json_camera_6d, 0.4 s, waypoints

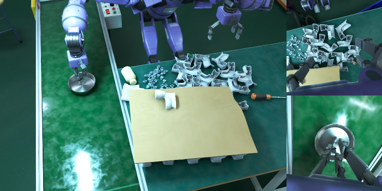R -334 -101 1511, -3 64 77, -96 21 -21, 16. L 409 -304 1456, -1 63 78, 97 -18 15, 128. Camera 1185, 1 -63 -78
{"right": {"position": [-0.334, -0.101, 1.511], "rotation": [0.294, 0.738, -0.607, -0.955, 0.205, -0.213], "gripper": 0.016}, "left": {"position": [0.409, -0.304, 1.456], "rotation": [-0.234, -0.756, 0.611, 0.972, -0.177, 0.154], "gripper": 0.128}}

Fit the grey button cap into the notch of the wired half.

{"right": {"position": [-0.343, -0.119, 1.524], "rotation": [-0.174, 0.739, -0.651, -0.983, -0.172, 0.068], "gripper": 0.014}, "left": {"position": [0.409, -0.304, 1.456], "rotation": [-0.234, -0.756, 0.612, 0.972, -0.177, 0.154], "gripper": 0.128}}
